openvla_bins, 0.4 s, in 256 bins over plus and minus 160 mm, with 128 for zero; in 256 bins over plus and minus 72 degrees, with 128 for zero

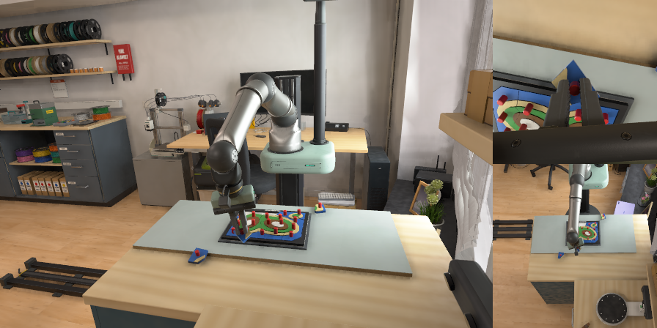R -14 180 878, 21 89 41, -98 19 9, 11. Base. Camera 544, -6 -95 -31

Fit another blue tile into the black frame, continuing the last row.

148 112 174 125 186 155 0 128 128 128
